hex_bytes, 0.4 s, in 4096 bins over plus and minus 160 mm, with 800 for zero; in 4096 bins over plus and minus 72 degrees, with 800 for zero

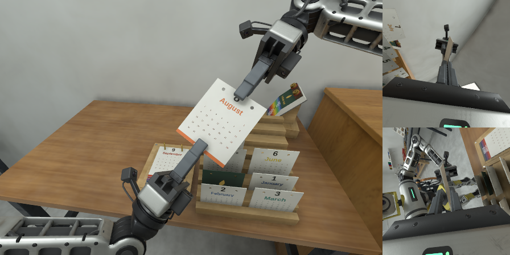R 93 148 298, -62 59 -51, 17 74 66, 18. L 16 221 237, 62 -59 52, -16 -74 -65, 1. Base. Head -21 37. Camera 475, 0 60 80, 100 0 0

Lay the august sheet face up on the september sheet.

8769606A970F75D791D5A82C7205CD92A8C27BAFF1800800800800800
